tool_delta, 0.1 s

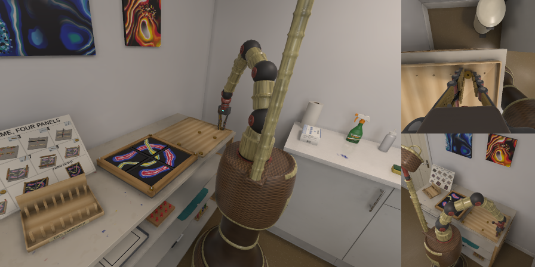R 235 625 1399, 0 100 0, 86 -1 -52, 19. Base. Camera 1515, 5 45 89, 99 -10 0

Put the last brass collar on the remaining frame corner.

R492497459500500500491 B500500500
